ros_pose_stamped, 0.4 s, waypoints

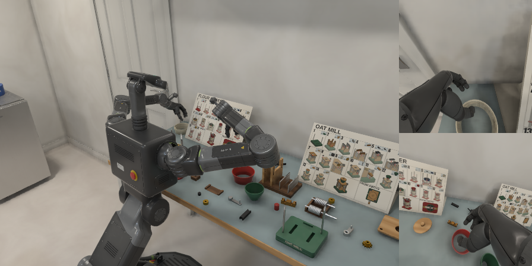R 417 -163 262, 9 33 -94, 97 -26 0, 18, tips 15 24 124, 15 70 126, 6 43 74, -10 40 66, -21 39 59. L 663 469 86, 20 -42 -88, -91 -42 0, 45, tips 15 -16 124, 24 -75 125, 6 -77 125, -10 -40 66, -21 -39 60. Base. Camera -654 -1059 991, 61 64 -46, 70 -71 -6
right_pose: {position: {x: 0.4174, y: -0.1630, z: 0.2616}, orientation: {x: -0.782, y: -0.599, z: -0.137, w: 0.105}}
right_gripper: {position: 0.0178}
right_thumb: {thumb_x: 0.0149, thumb_y: 0.0238, thumb_z: 0.1242}
right_index: {index_x: 0.0148, index_y: 0.0699, index_z: 0.1257}
right_middle: {middle_x: 0.0063, middle_y: 0.0433, middle_z: 0.0738}
right_ring: {ring_x: -0.0096, ring_y: 0.0404, ring_z: 0.0659}
right_little: {little_x: -0.0215, little_y: 0.0390, little_z: 0.0594}
left_pose: {position: {x: 0.6625, y: 0.4694, z: 0.0865}, orientation: {x: 0.818, y: -0.522, z: 0.203, w: 0.129}}
left_gripper: {position: 0.0452}
left_thumb: {thumb_x: 0.0150, thumb_y: -0.0161, thumb_z: 0.1244}
left_index: {index_x: 0.0235, index_y: -0.0755, index_z: 0.1253}
left_middle: {middle_x: 0.0062, middle_y: -0.0770, middle_z: 0.1252}
left_ring: {ring_x: -0.0096, ring_y: -0.0404, ring_z: 0.0662}
left_little: {little_x: -0.0210, little_y: -0.0391, little_z: 0.0597}
base: {forward: 0.0000, left: 0.0000, turn_left: 0.000}

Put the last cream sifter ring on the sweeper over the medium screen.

right_pose: {position: {x: 0.4173, y: -0.1629, z: 0.2617}, orientation: {x: -0.782, y: -0.599, z: -0.138, w: 0.105}}
right_gripper: {position: 0.0179}
right_index: {index_x: 0.0148, index_y: 0.0689, index_z: 0.1248}
right_middle: {middle_x: 0.0062, middle_y: 0.0435, middle_z: 0.0741}
right_ring: {ring_x: -0.0097, ring_y: 0.0406, ring_z: 0.0651}
right_little: {little_x: -0.0213, little_y: 0.0389, little_z: 0.0593}
left_pose: {position: {x: 0.6624, y: 0.4700, z: 0.0719}, orientation: {x: 0.819, y: -0.520, z: 0.203, w: 0.129}}
left_gripper: {position: 0.0316}
left_thumb: {thumb_x: 0.0149, thumb_y: -0.0242, thumb_z: 0.1244}
left_index: {index_x: 0.0235, index_y: -0.0694, index_z: 0.1253}
left_middle: {middle_x: 0.0063, middle_y: -0.0692, middle_z: 0.1252}
left_ring: {ring_x: -0.0097, ring_y: -0.0404, ring_z: 0.0663}
left_little: {little_x: -0.0208, little_y: -0.0390, little_z: 0.0596}
